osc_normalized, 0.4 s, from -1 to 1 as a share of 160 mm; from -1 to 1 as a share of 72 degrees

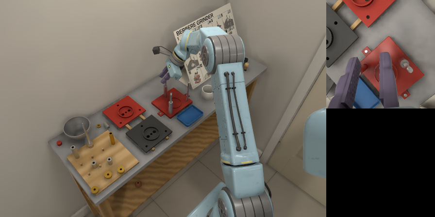R 632 -246 982, 34 49 -80, 84 -54 3, 27. Base. Camera 19 331 1705, 49 -46 -74, -69 -73 0

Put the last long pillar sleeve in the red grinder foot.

[-0.241, 0.529, -0.034, 0.045, -0.019, -0.035, 0.26, 0.000, 0.000, 0.000]
